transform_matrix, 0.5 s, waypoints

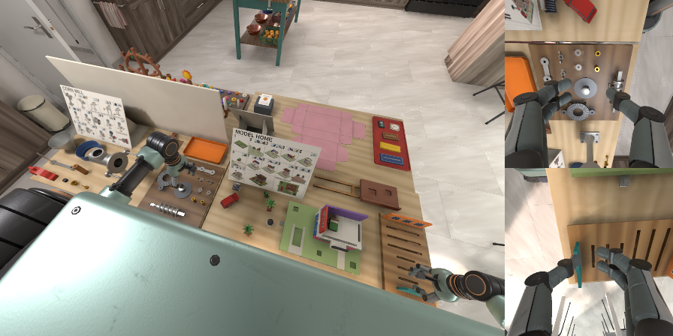R 270 -555 121, 5 -1 -100, 100 0 5, 21, tips 0 -20 145, 12 19 147, -12 19 147. L 369 395 203, 0 0 -100, -100 4 0, 50, tips 0 34 145, 12 -33 147, -12 -33 147. Base. Camera 116 19 888, 49 15 -86, 30 -96 0
right matrix: 0.000 0.999 0.051 0.270 1.000 0.000 -0.007 -0.555 -0.007 0.051 -0.999 0.121; gripper: 0.021; thumb: 0.000 -0.020 0.145; index: 0.012 0.019 0.147; middle: -0.012 0.019 0.147
left matrix: -0.043 -0.999 -0.004 0.369 -0.999 0.043 -0.001 0.395 0.001 0.004 -1.000 0.203; gripper: 0.050; thumb: 0.000 0.034 0.145; index: 0.012 -0.033 0.147; middle: -0.012 -0.033 0.147
base: 0.000 0.000 0.000

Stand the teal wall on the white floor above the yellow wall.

right matrix: -0.006 0.999 0.051 0.243 1.000 0.006 -0.004 -0.598 -0.005 0.051 -0.999 0.110; gripper: 0.022
left matrix: -0.043 -0.999 -0.003 0.369 -0.999 0.043 0.000 0.395 0.001 0.003 -1.000 0.203; gripper: 0.051; thumb: 0.000 0.035 0.145
